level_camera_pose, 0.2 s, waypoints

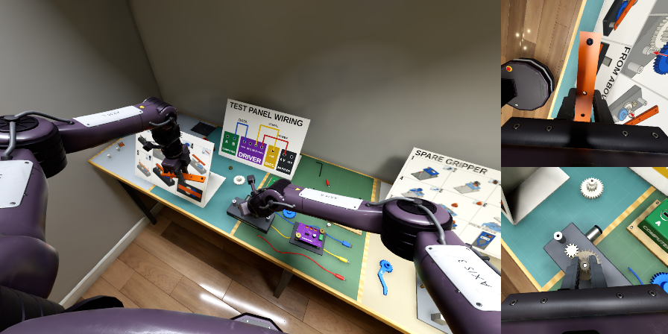R -5 699 414, -20 86 47, 92 0 40, 15. L -261 600 489, 0 100 0, 21 0 98, 25. Base. Camera 783, 0 75 66, 100 0 0
R499675354480586547592500540015 L435650372500600500521500598025 B500500500

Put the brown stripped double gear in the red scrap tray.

R499672354479586547592500540000 L435650372501600500522500598000
